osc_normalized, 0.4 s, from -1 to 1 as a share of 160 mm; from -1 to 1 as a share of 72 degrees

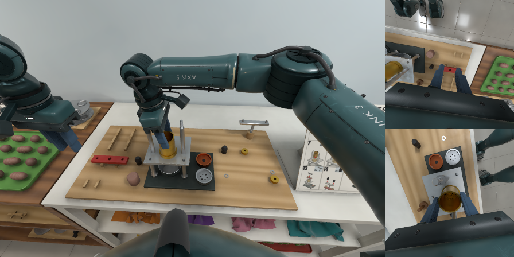R 453 41 188, -2 -17 -98, -99 14 0, 49. L 395 272 243, 1 0 -100, 19 98 0, 28. Base. Camera 112 -7 538, 73 -7 -68, -9 -100 0

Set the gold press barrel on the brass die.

[0.000, 0.001, -0.004, 0.002, -0.001, 0.000, -0.10, 0.000, 0.000, 0.000, 0.000, 0.000, 0.000, 0.50, 0.000, 0.000, 0.000]
